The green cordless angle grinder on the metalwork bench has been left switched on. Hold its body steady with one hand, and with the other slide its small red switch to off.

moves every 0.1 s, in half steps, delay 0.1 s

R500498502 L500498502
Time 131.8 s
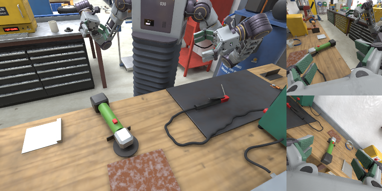C541 R444575451544540420426466442112e424626565 L563570408408540503492473596112e648613475

hold
hold
L501496504
hold
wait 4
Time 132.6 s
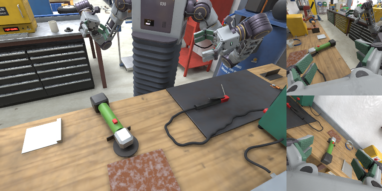C541 R444575451544540420426466442112e424626565 L563570409408540503492473596112e648613475

hold
hold
hold
hold
hold
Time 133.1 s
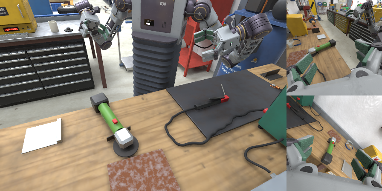C541 R444575451544540420426466442112e424626565 L563570408408540503492473596112e648613475

hold
hold
hold
hold
hold
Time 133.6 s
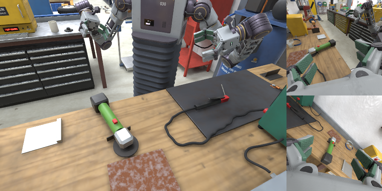C541 R444575451544540420426466442112e424626565 L563570408408540503492473596112e648613475

hold
hold
R503508493502502502466 L482506490498498498500
R509520477504502503500 L461514478499496496500
R513532464505504505500 L442522464499492494500
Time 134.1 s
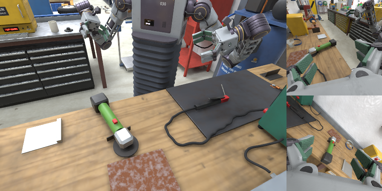C541 R445577448543542420426466443098e423625564 L559572406409542502490474596112e648612473

R515540456509506506500 L430528454500490492500
R517544452509506506500 L424532453498490489500
R517542452509506508500 L424532453498488489500
R515542454511506508500 L425530455498488489500e480480445
R517544454511508508500e500502459 L426532453496488489500e466486443
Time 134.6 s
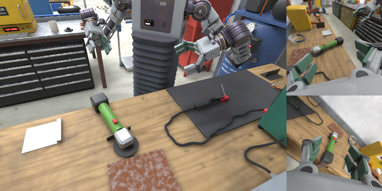C541 R449589435536551422425466443078e420623556 L538581392414550494479475595112e646605459

R515546454509508508500e504504456 L424532453496488489500e458492443
R515544454511506508500e504502456 L424534453498486489500e450498443
R515546454511508508500 L424534453498486487500e441502446
R513546454511508508500 L426534453496486487500e435502449
R513546456513508509500 L427536455496484487500e430504454
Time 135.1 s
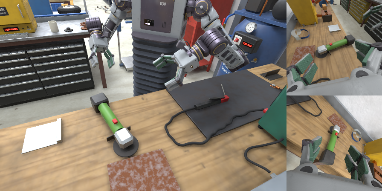C541 R454603421526562426424466445078e422624545 L518592378422560484466480592112e632604444

R513544456513508509500 L425536455497484485500e425502457
R512546458512508511500 L427536455495482483500e421500458
R512548458512508511500 L430538454495480483500
R508550457514510511500 L432542454496478481500
R508548457516512511500 L435542457496478477500
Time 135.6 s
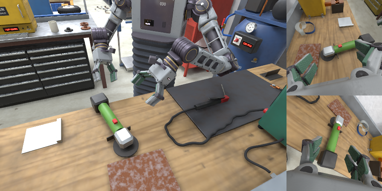C541 R457617408514573433423466447078e425624531 L499603364436571471448489585112e611603433

R507544463514510511500 L447536467496478479500
R503536472512508511500 L464528477495480483500
R503526482511506508500 L480520486497486485500
R502516490507504505500e499488475 L491510494498490489500
R501506496e494490487 L496502499
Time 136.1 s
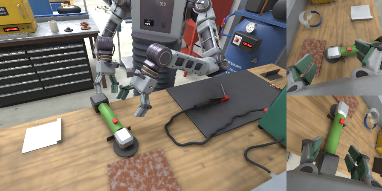C541 R458627400503581441422465448078e428622521 L489611357453579461435499576112e598601429

Re497494493
hold
hold
hold
hold
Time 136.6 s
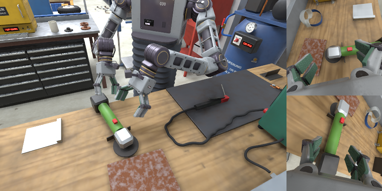C541 R458627400503581441422465448078e427621521 L489612357454579460435500576112e597601428

R502496502 L501496504
hold
hold
hold
R500496502
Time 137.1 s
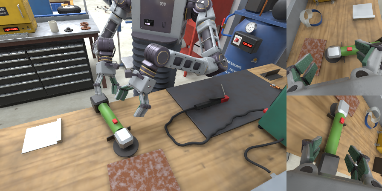C541 R458627400503581441422465448078e427621521 L489612357454579460434500576112e597601429

hold
hold
hold
hold
hold
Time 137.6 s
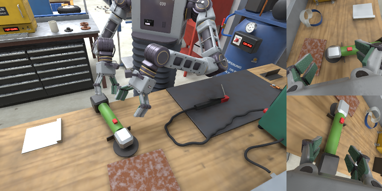C541 R458627400503581441422465448078e427621521 L489612357454579460434500576112e597601429

hold
hold
hold
hold
hold
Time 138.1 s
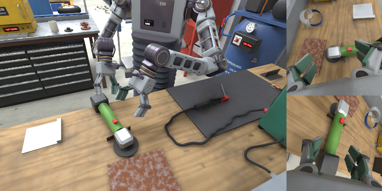C541 R458627400503581441422465448078e427621521 L489612357454579460434500576112e597601429

hold
hold
hold
hold
hold
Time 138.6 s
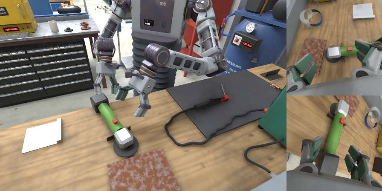C541 R458627400503581441422465448078e427621521 L489612357454579460434500576112e597601429

hold
hold
hold
hold
hold
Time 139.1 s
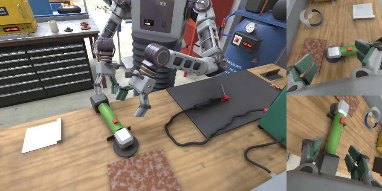C541 R458627400503581441422465448078e427621521 L489612357454579460434500576112e597601429

hold
hold
hold
R500514498 L493508505500500500460
R500532492e490494498 L484520507500500500460
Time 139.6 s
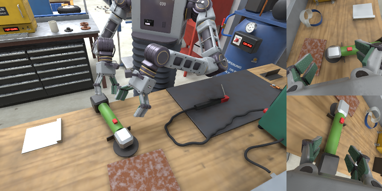C541 R458628399503581441422465448078e427621521 L489612357454579460434500576112e597601429

R497544483500502500500e483486495 L478530506500500500460
R496546479 L476532508
R498548477 L476534508
R501546476 L478532508498500500500
R501540476500500502500 L480528508498500500460
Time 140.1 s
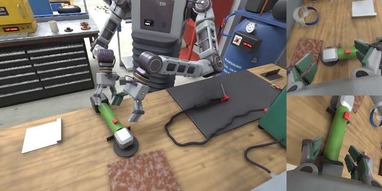C541 R457642393502581442421466449078e427620520 L482622358454579460434500576098e593604430

R502530480 L484524507500500500460
R503522486 L489516506500500500460
R502514490 L491510504500500500460
R499506496 L495504503500500500460
L499498504500500500471
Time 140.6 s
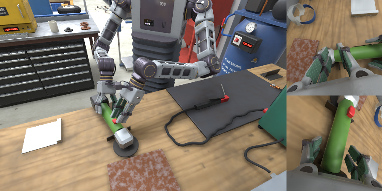C541 R457648389502581442422465449078e429620518 L479627359455580460434500575008e590605431

hold
R502496502500500500463
hold
hold
hold
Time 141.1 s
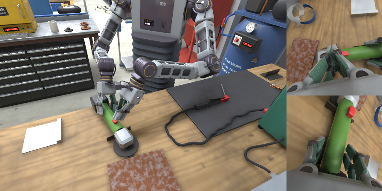C541 R457648389501581441421465449053e429620517 L479627359455580460434500576000e590605431

hold
hold
hold
hold
hold
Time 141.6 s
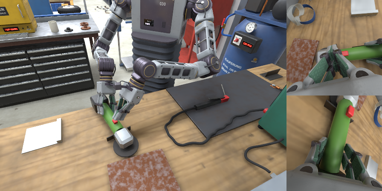C541 R457648389501581441421465449053e429620518 L479627359455580460434500576000e590605431

L497506495
L490514488
L486522487
L486526489498500502500
L489524496
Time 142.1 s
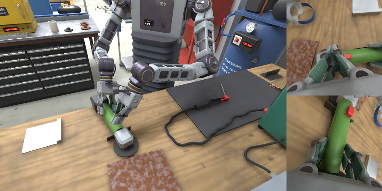C541 R457648389501581441421465450053e429620518 L476632356454579460435500576000e587605431

L493518503
L491506513
L490500518
L490496522
L490498522
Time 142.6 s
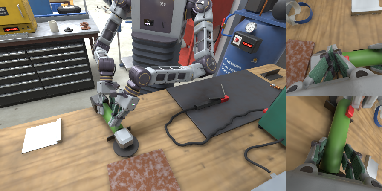C541 R457648389501581441421465450053e429620518 L473635359454579459434500575000e586606432

L488498522
L490496518
L491496517
L491496515e487506506
L491496515
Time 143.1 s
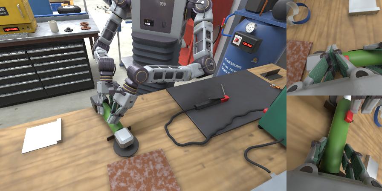C541 R457648389501581442421465449053e429620518 L472635361455579459434501575000e585607433

L493496513502500502500
L493496513
hold
hold
L497488504
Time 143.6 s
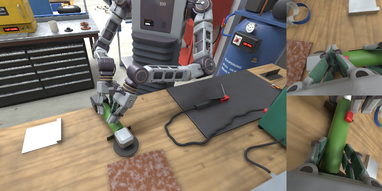C541 R457648389501581442421465449053e429621518 L472635362455579459434502575000e585608433

L503480496
L505466493
R502498500500498500525 L509458494
L516448499
L522440504500500500540
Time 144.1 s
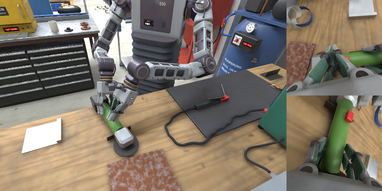C541 R457649389502581442422465449069e429620517 L473627361454579459434500575000e586605431

R501490506 L526438511500500500540
R499480514 L530440516502500500540
R498458530 L531442520500500500540
R499438547500500500534 L532446525500500500540
R501422557e482496521 L533448529500500500540
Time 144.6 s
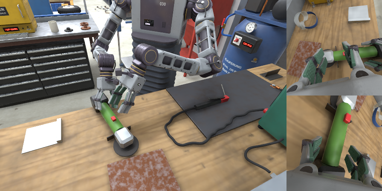C541 R457640395502581441422465449081e425620521 L481611365454579459434500575068e593602429

R500416561500500500500 L535452529500500498540
R500412563 L533458527502500498526e515498499
R500412561 L528466524
R500426551 L521474518500500500500
R501444537 L516480513
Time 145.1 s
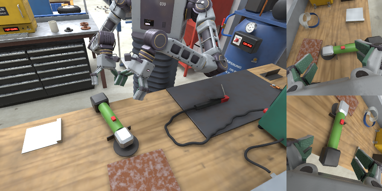C541 R457618410502581441422464449112e419617526 L489601372454579459434500575112e599601429

R502470523 L509490508
R500488508 L503494505
hold
hold
hold
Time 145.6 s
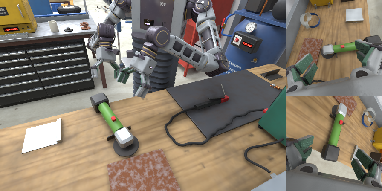C541 R457615413502581441422465449112e418617526 L490600372454579460434500575112e599601429

hold
hold
hold
hold
hold
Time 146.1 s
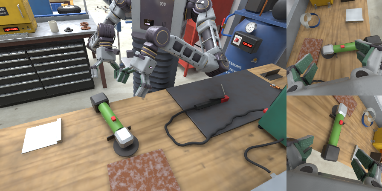C541 R457615413502581441422465449112e418617526 L490600372454579460434500575112e599601429

hold
hold
hold
hold
hold
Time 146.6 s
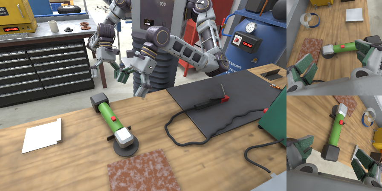C541 R457615413502581441422465449112e418617526 L490600372454579460434500575112e599601429

done
